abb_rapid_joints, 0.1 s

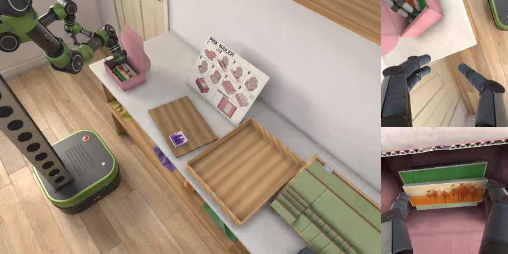R joints -36 16 68 -36 -102 -53, 492 -16 42, 12 0 -99, 2 100 0, 126, tips 0 -75 145, 12 77 145, -12 77 145. L joints 7 -13 115 -5 -112 -43, 408 222 124, 38 -31 -87, -74 46 -49, 49, tips 0 34 145, 12 -33 147, -12 -33 147. Torso joints 731. Base. Camera 9 -1153 1089, 40 45 -80, 77 -63 4
T_ROB_R: MoveAbsJ [-35.6,15.5,67.7,-35.9,-102.4,-52.7], vmax, fine, tool0;
T_ROB_R: g_MoveTo 126.1;
T_ROB_R: Set_thumb [0.0,-75.5,145.1];
T_ROB_R: Set_index [11.5,77.5,144.5];
T_ROB_R: Set_middle [-11.5,77.2,145.1];
T_ROB_L: MoveAbsJ [7.1,-13.0,115.1,-5.1,-111.9,-42.6], vmax, fine, tool0;
T_ROB_L: g_MoveTo 49.3;
T_ROB_L: Set_thumb [0.0,33.8,145.4];
T_ROB_L: Set_index [11.5,-32.6,146.7];
T_ROB_L: Set_middle [-11.5,-32.6,146.8];
Set_torso [731.4];
Set_base [0.0,0.0,0.0];

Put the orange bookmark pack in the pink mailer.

T_ROB_R: MoveAbsJ [-35.5,15.5,67.7,-35.8,-102.2,-52.7], vmax, fine, tool0;
T_ROB_R: Set_thumb [0.0,-75.6,144.6];
T_ROB_R: Set_index [11.5,78.1,144.5];
T_ROB_R: Set_middle [-11.5,77.8,145.1];
T_ROB_L: MoveAbsJ [7.1,-13.0,115.0,-5.1,-111.9,-42.6], vmax, fine, tool0;
T_ROB_L: Set_thumb [0.0,34.2,145.6];
T_ROB_L: Set_index [11.5,-32.9,146.8];
T_ROB_L: Set_middle [-11.5,-33.0,146.9];
Set_base [0.0,-0.1,0.0];
